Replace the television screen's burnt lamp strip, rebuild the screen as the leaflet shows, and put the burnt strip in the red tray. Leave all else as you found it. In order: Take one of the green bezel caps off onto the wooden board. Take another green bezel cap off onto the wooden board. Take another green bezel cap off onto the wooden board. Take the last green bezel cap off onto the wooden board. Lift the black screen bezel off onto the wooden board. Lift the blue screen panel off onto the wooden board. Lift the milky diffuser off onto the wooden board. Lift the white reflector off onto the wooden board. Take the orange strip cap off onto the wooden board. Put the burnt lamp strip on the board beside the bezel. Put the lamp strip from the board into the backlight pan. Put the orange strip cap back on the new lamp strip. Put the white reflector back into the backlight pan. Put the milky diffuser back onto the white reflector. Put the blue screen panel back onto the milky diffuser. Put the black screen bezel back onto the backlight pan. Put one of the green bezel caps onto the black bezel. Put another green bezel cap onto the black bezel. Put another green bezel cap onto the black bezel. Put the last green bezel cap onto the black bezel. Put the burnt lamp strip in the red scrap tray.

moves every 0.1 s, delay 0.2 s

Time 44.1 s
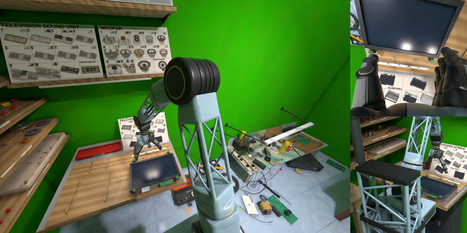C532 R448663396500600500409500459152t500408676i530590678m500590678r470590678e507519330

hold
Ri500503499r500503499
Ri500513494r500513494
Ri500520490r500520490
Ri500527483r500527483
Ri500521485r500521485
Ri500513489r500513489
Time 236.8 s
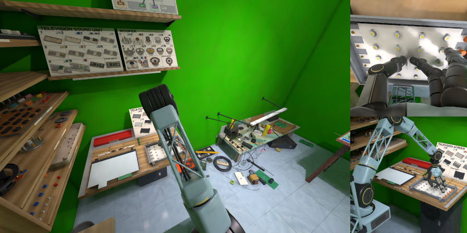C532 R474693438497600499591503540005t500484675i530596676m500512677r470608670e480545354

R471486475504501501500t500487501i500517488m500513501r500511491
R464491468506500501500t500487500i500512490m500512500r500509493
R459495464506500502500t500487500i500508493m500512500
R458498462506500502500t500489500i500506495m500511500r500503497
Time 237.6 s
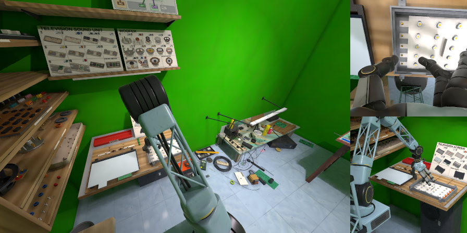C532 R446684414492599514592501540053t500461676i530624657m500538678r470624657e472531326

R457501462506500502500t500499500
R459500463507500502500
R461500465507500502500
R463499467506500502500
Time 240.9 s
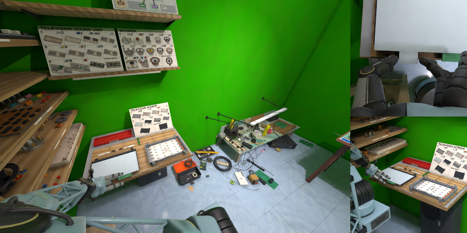C532 R377696352481585550592498539055t500460676i530624657m500538678r470624657e436552255

Rt500505500m500495500
Rt500505500m500495500
Rt500501500m500495500
Rt500501500m500499500
Rt500508498i500497503m500488497r500497503
Rt500516496i500493506m500478493r500493506
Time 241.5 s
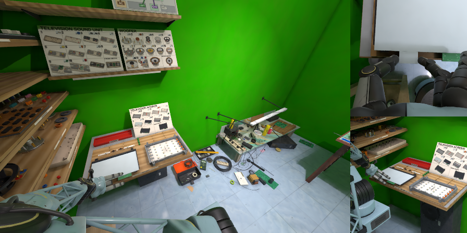C532 R377696352481585550592498539048t500463676i530624657m500534678r470625657e436552255

Rt500520494i500493506m500471490r500493506
Ri500492506r500492506
Rt500520494i500492506m500471490r500492506
Ri500492506r500492506
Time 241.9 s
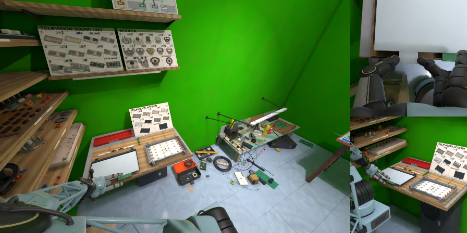C532 R377696352481585550592498539044t500465675i530618663m500532677r470618663e436552255

Ri500492505r500492505
Ri500492505r500492505
R500498500i500492505r500494504
R500495500i500492504r500493504
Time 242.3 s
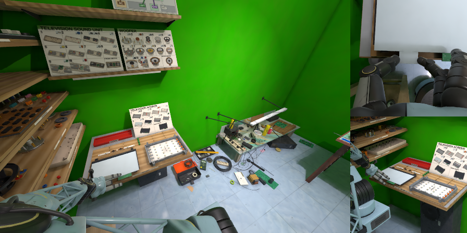C532 R377696352481585550592498539044t500465675i530607670m500532677r470607670e436552255

R500488501498500499500
R500481501495500498500i500496502r500498501
R499473503492500497500i500495502r500498501
R498467505488500495500
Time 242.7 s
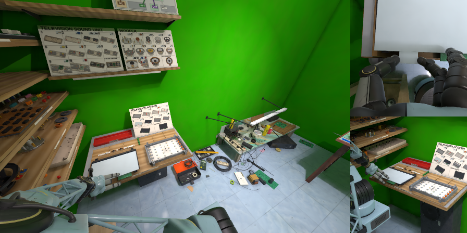C532 R377693352482586548592497539044t500465675i530599674m500532677r470600674e438550256

R497464508485501493500
R496464512483500492500
R495465514481500492500
R493466516481500492500
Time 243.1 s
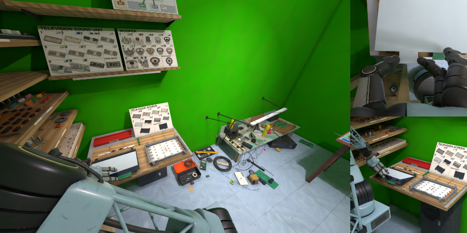C532 R376680354490594533592497539044t500465675i530595676m500532677r470599675e445539269

R491467518481500492500
R490470519481500492500
R490472522481500493500
R490473524481500493500
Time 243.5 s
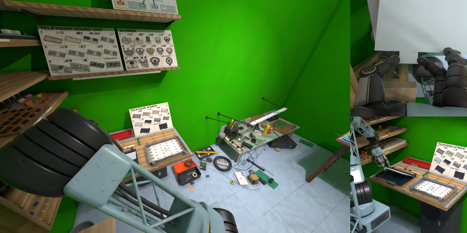C532 R373664361503600504592496540044t500465675i530594676m500532677r470599675e447539292

R489474526484500494500
R488476528487500495500
R488477529491500497500
R488479531
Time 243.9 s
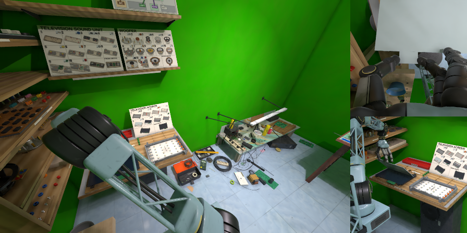C532 R368653371512598482591497541044t500465675i530594676m500532677r470599675e442549310

R488483531498500500500
R487486530499500500500
R487489529
R489491527
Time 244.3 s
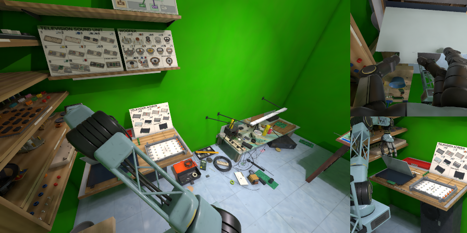C532 R364646382513597478591497541044t500465675i530594676m500532677r470599675e439556319

R491493524
R492495522
R494496518
R495496514
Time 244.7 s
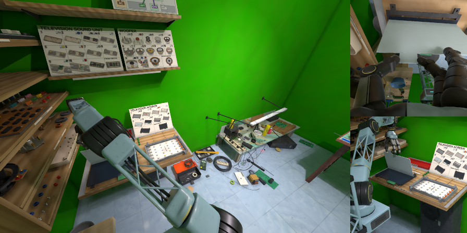C532 R359642393513597478591497541044t500465675i530594676m500532677r470599675e436568330

R497492508
R499489505
R502483503
R505479503
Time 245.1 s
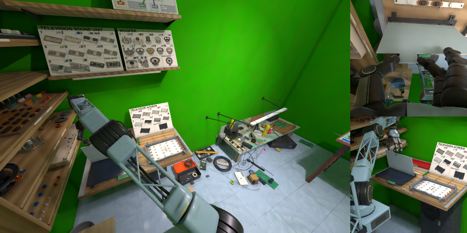C532 R357639398513597478591497541044t500466675i530594676m500532678r470599675e435577338

R513478506
R522479511
R534483517
R544490521
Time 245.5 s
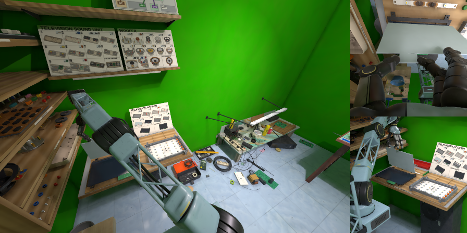C532 R361632400513597478591498541044t500466675i530594676m500532678r470599675e437575339

R550495523e519468494
R552497523
R551498523
R551499523
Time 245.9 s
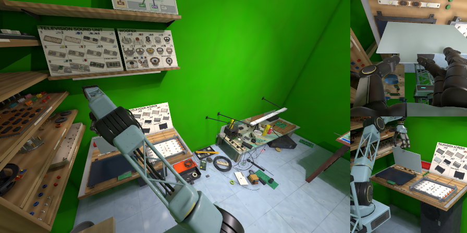C532 R382628410512597477591498541044t500466675i530594676m500532678r470599675e447559337

R551499524
R550499524
R551499525
R553498525
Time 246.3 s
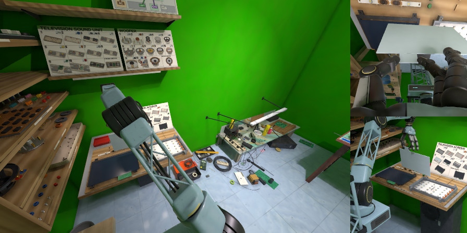C532 R400628419512597477591498541044t500466675i530594676m500532678r470599675e454553338

R552499524
R551499523
R551501522
R551501522
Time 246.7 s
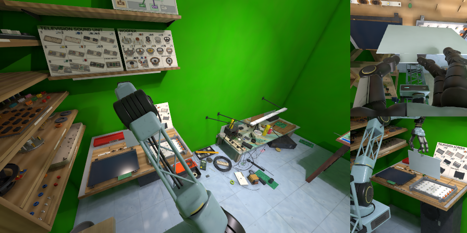C532 R422628430512597477591498541044t500466675i530594676m500532678r470599675e462547341

R548502521
R542504519e510500509
R532508515
R522511510
